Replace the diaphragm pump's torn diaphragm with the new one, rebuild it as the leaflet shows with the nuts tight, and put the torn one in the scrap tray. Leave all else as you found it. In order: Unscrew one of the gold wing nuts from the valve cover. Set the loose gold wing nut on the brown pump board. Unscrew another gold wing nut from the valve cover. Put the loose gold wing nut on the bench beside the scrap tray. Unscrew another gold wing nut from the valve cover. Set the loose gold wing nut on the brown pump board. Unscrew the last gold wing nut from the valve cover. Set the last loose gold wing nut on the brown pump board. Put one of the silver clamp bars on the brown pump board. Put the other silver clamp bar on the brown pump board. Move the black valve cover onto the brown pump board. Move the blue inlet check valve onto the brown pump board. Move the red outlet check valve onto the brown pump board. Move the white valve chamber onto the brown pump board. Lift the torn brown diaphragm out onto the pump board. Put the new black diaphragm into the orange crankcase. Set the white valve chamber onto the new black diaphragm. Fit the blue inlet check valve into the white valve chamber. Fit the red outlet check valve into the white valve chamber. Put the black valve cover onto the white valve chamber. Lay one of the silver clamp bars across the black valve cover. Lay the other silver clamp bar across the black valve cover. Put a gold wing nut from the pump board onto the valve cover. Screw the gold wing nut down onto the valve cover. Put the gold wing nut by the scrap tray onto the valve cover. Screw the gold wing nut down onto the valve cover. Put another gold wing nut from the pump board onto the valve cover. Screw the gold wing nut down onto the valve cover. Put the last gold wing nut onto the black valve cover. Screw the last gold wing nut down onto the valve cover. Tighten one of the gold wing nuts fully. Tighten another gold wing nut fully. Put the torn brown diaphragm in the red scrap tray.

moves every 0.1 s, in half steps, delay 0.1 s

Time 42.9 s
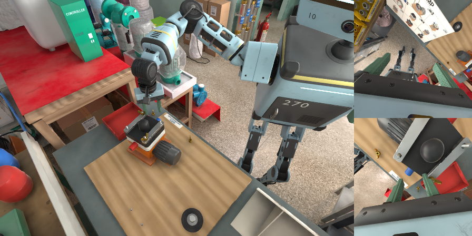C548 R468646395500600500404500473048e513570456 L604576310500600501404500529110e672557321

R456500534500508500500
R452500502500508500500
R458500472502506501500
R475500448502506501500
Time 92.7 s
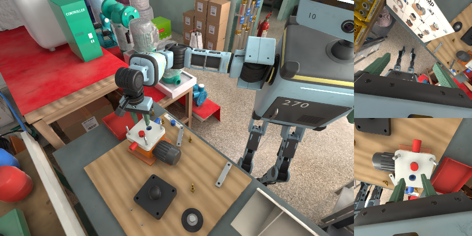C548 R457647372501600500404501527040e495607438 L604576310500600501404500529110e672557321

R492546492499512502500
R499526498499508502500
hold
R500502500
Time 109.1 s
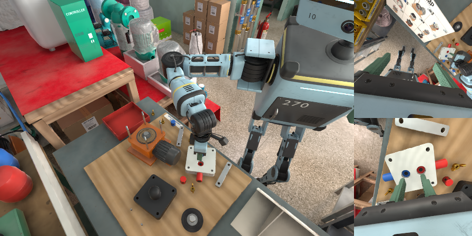C548 R517671355500600500478500402039e494609429 L604576310500600501404500529110e672557321

R441418519501512498500
R434426523500512500500
R427432526500512500500
R422438529502512501500
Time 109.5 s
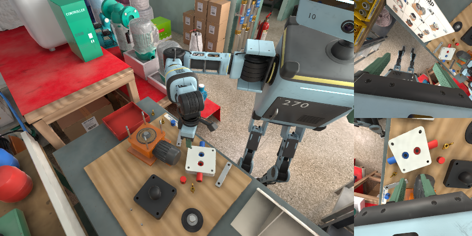C548 R504653360500600500470500405039e495608437 L604576310500600501404500529110e672557321

R416444529502512501500
R413454530500512500500
R409464531499512502500
R406478533499512502500
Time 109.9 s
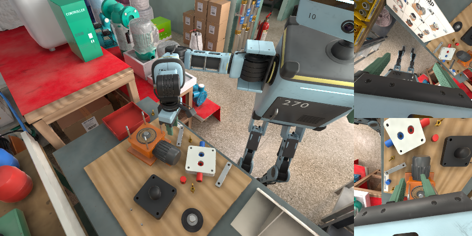C548 R486642367501600500461500408039e496608440 L604576310500600501404500529110e672557321

R406496533500512500500
R411524532502512501500
R422550527501512502500e502508509
R443572518499512502500e503510513
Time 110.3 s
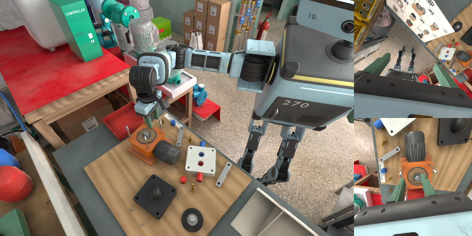C548 R467643374501600500453501412039e496608442 L604576310500600501404500529110e672557321

R464582511499512502500e503508513
R482570505499512502500e501504511
R495552503500512500500e500504506
R500528500500508500500e501502504
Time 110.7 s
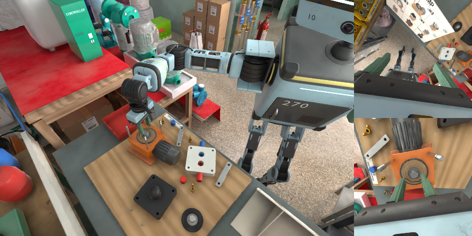C548 R460659376500600500446500416039e497610444 L604576310500600501404500529110e672557321

Re499500504
hold
hold
R501510498
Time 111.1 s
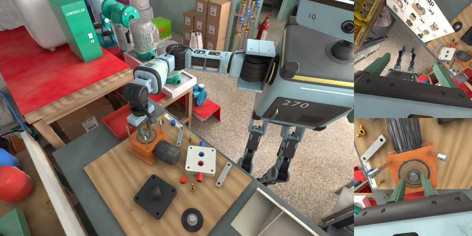C548 R460661376500600500443500418039e497610444 L604576310500600501404500529110e672557321

R501520498
R499522498
R498516499
R500508500
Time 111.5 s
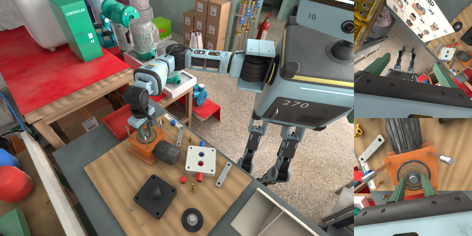C548 R460664376500600500444500417039e497610443 L604576310500600501404500529110e672557321

hold
hold
R500500500500500500461
hold
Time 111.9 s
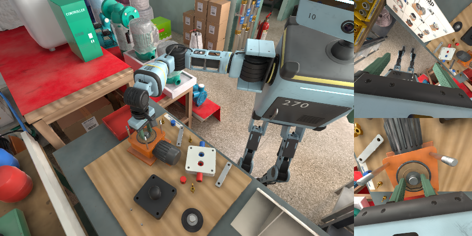C548 R460665376500600500444500417039e497610444 L604576310500600501404500529110e672557321

hold
hold
hold
hold
R500474500
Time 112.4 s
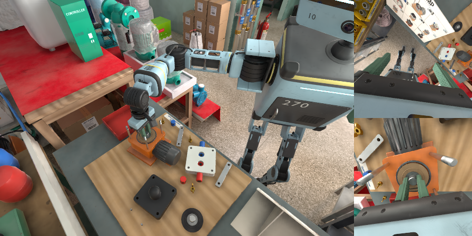C548 R460665376500600500444500417020e497610444 L604576310500600501404500529110e672557321

R500444500
R505414497
R510398492
R519394482
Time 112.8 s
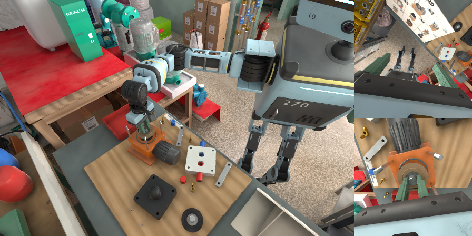C548 R460652376500600500444500417020e496609442 L604576310500600501404500529110e672557321

R531402469
R550426451
R566458439
R575492429501500502500
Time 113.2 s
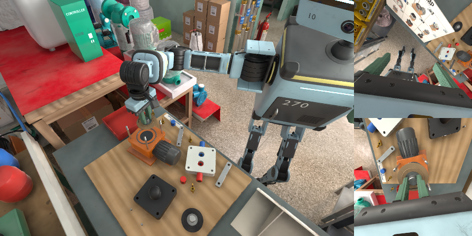C548 R469634367500600500443500418020e494606433 L604576310500600501404500529110e672557321

R578520426
R578540428e494494459
R575550431e494494459
R572556432499500498500e496496453
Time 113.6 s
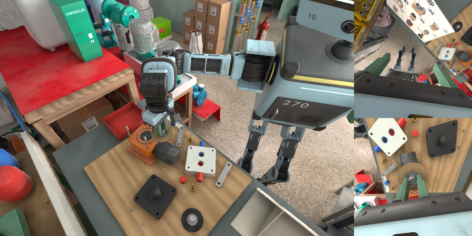C548 R485638352499600501443500418020e493605424 L604576310500600501404500529110e672556322

R569562436e498504452
R567562435e500504446
R567566437
R564568439
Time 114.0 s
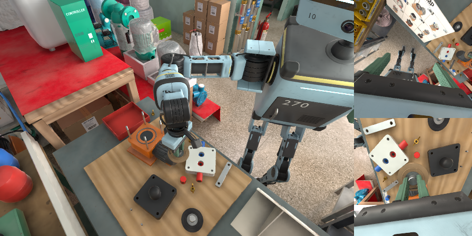C548 R500652337500600500443500418020e493606412 L604576310500600501404500529110e672557321

R562570440
R562570440
R562572440
R561574444e519520429
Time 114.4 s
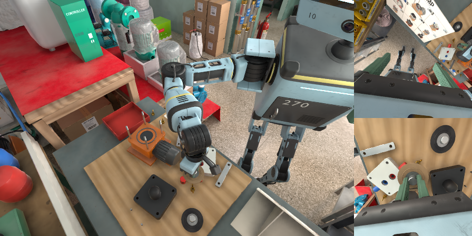C548 R513667324500600500443500418020e495610397 L604576310500600501404500529110e672557321

R556576447e523520432
R547568455
R534558468
R517542484
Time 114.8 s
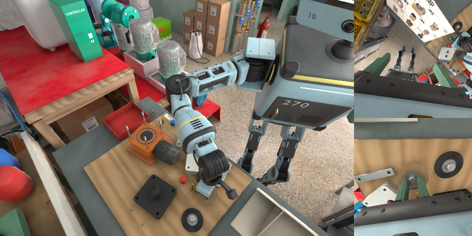C548 R525683314500600501444500417020e500615385 L604576310500600501404500529110e672557321

R506528493
R501514498
hold
hold
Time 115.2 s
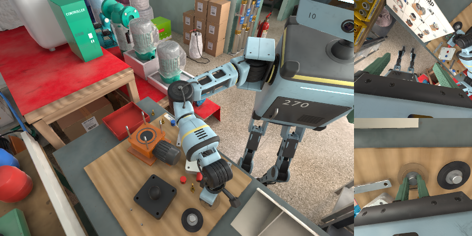C548 R526688312500600500444500417020e501617383 L604576310500600501404500529110e672557321

R500500500500500500518
hold
hold
hold
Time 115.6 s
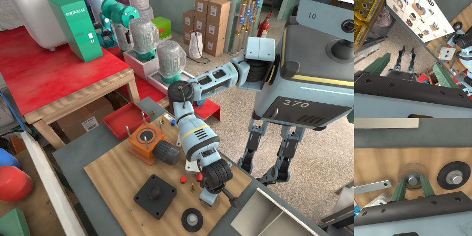C548 R526688312500600500444500417038e501617383 L604576310500600501404500529110e672557321

hold
hold
R493478494
R485460488
R465464470
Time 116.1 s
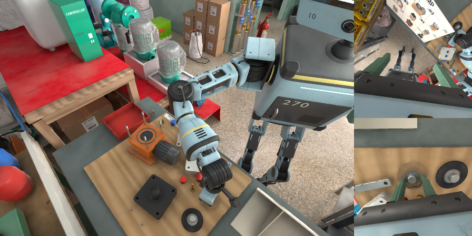C548 R525684311500600500444500417038e500616383 L604576310500600501404500529110e672557321

R444482454
R433492442
R431500442e522496458
R444508454
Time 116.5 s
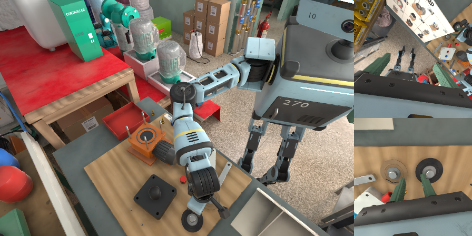C548 R511682300501600501444501417038e504615376 L604576310500600501404500529110e672557321

R463512469
R481510487
hold
hold
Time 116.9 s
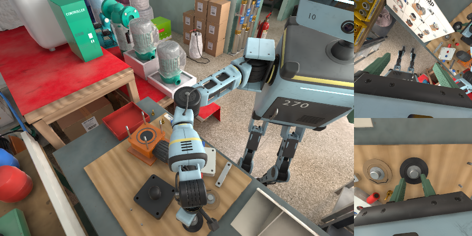C548 R506683296500600500444501417038e506616372 L604576310500600501404500529110e672557321

hold
R505510491
R508520486
R509524490
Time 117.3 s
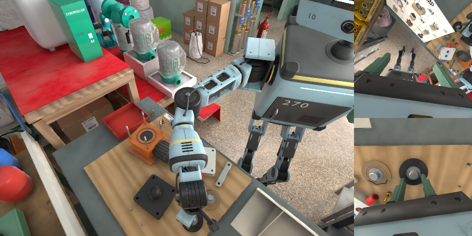C548 R507685295500600500444500417038e507617371 L604576310500600501404500529110e672557321

R503520497
R500512500
hold
hold
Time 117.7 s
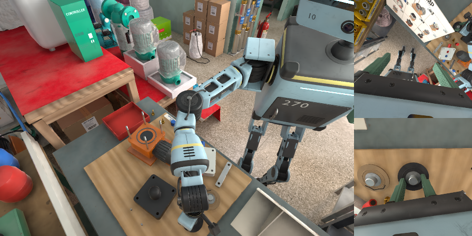C548 R508688295500600500444500417038e508618370 L604576310500600501404500529110e672557321

R500500500500500500462
hold
hold
hold
hold
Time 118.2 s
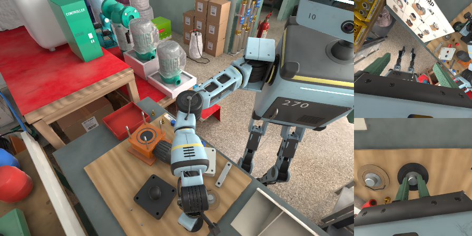C548 R508688295500600500444500417021e508618370 L604576310500600501404500529110e672557321

hold
R494476509
R486452521
R476432541
R468426558
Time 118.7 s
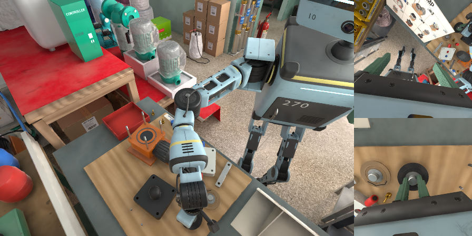C548 R506682298500600500444500417021e504615376 L604576310500600501404500529110e672557321

R461426566500500500500e463464567
R460428570e468466572
R460430570e473472569
R458430571
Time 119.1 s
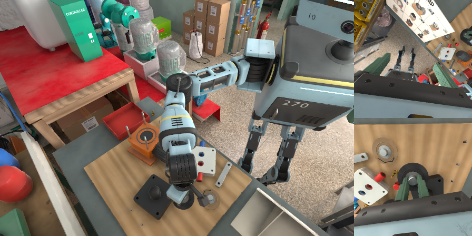C548 R498666312500600500444499417021e497608391 L604576310500600501404500529110e672557322

R457436573
R456432571
R455434573
R457438575
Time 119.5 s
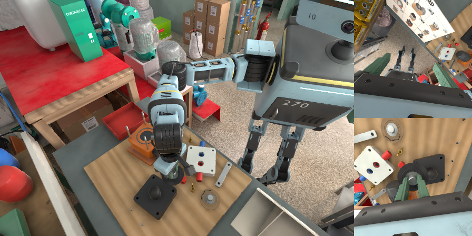C548 R488651327500600500443500417021e494605406 L604576310500600501404500529110e672557321

R454440577
R454442577
R452446578
R451452582
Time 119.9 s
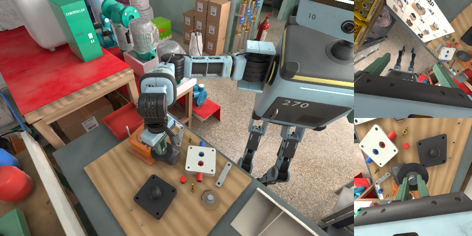C548 R479638344500600500444500417021e493604419 L604576310500600501404500529110e672557321

R448460585
R447474587
R450498584
R454526577
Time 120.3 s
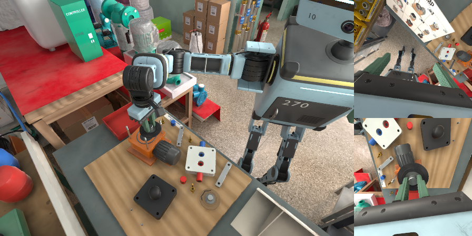C548 R468631362500600500443500418021e494605431 L604576310500600501404500529110e672557321

R462560562
R472584544
R483596526
R492594514
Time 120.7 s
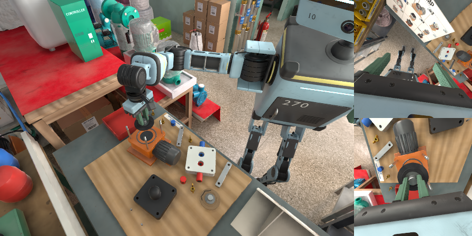C548 R461645375500600501443500418021e496609441 L604576310500600501404500529110e672557321

R498574506
R499552502
R500526500
hold
